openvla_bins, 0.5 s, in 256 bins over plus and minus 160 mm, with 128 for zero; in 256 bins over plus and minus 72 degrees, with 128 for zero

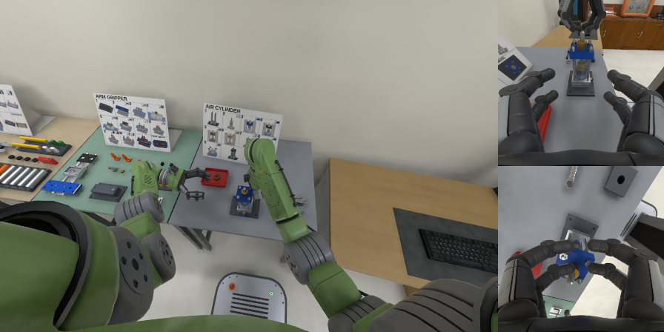R 34 104 749, 0 59 81, 26 78 -57, 16, tips 18 -16 130, 18 16 131, -18 17 131, -18 -16 131. L -193 86 780, 96 26 13, -14 80 -58, 72, tips 18 44 147, 18 -44 147, -18 -43 147, -18 44 146. Base. Camera 843, 0 -59 -81

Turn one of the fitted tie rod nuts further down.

123 118 137 128 107 99 33 128 128 128 128 128 128 128 128 128 128 128 128 128 128 128 128 128 128 145 128 128 128 128 128 128 128 128 128 128 128 128 128 128 128
